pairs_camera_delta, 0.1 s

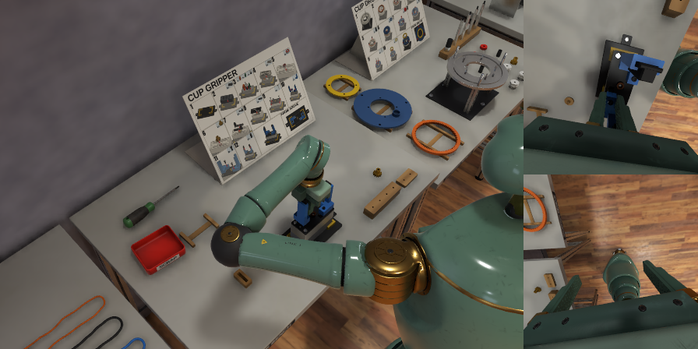R 759 -58 1293, 0 65 76, 82 43 -37, 110. L 116 86 1311, 0 64 77, 71 54 -46, 17. Base. Camera 1184, 0 -65 -76

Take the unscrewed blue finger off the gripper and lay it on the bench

L: position x=+0 y=-1 z=-2 grip=-17 | base forward=+0 left=+0 turn_left=+0.0
